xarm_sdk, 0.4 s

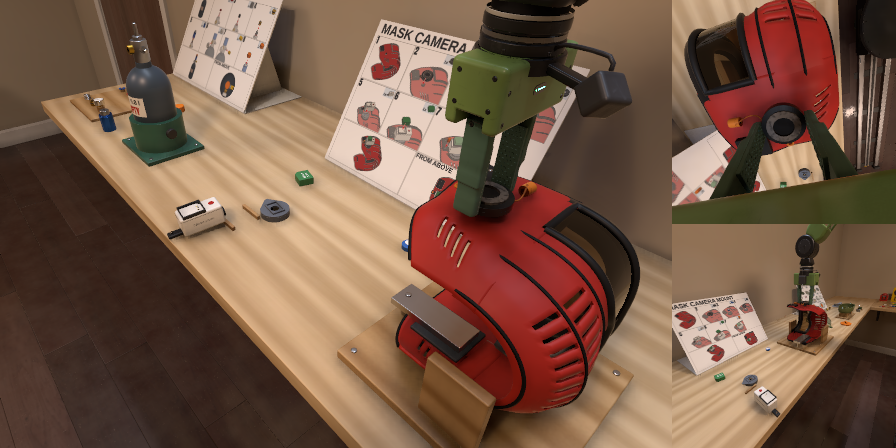R 777 -204 229, 1 0 -100, -91 42 -1, 51. Camera 382 -217 462, 74 32 -59, 40 -92 1
arm.set_servo_cartesian([776.6, -204.2, 228.7, -179.6, 0.1, -114.7])
arm.set_gripper_position(418)

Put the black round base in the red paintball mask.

arm.set_servo_cartesian([776.6, -205.2, 218.8, -179.6, 0.1, -114.7])
arm.set_gripper_position(338)
